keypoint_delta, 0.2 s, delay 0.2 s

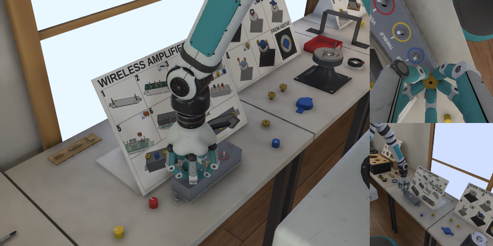R 18 622 675, 3 100 3, -56 5 -83, 18, tips 0 -19 144, 17 -6 144, 10 13 143, -10 13 143, -17 -6 144. Base. Camera 1505, 0 58 81, 100 0 0

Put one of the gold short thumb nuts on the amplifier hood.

R491502504486500494515499512t500513492i481507488m491484489r512484487l520504488 B500500500
